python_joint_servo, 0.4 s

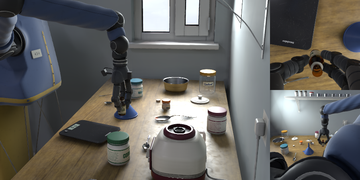R joints 125 43 -124 114 -72 19 70, 703 -278 114, 0 0 -100, 7 100 0, 22, tips 0 -23 176, 15 22 178, -15 21 178. Torso joints 506. Base. Camera 1187 -1564 618, -30 91 -30, 95 31 -2
arm.servo_j([2.185, 0.757, -2.168, 1.984, -1.259, 0.334, 1.217])
arm.gripper.move(0.022)
arm.move_thumb(0.000, -0.023, 0.176)
arm.move_index(0.015, 0.022, 0.178)
arm.move_middle(-0.015, 0.021, 0.178)
torso.move(0.506)
base.move(0.000, 0.000, 0.000)

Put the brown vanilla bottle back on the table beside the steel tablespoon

arm.servo_j([2.125, 0.639, -2.156, 1.815, -1.195, 0.283, 1.138])
arm.gripper.move(0.007)
arm.move_thumb(0.000, -0.010, 0.171)
arm.move_index(0.015, 0.012, 0.174)
arm.move_middle(-0.015, 0.010, 0.174)
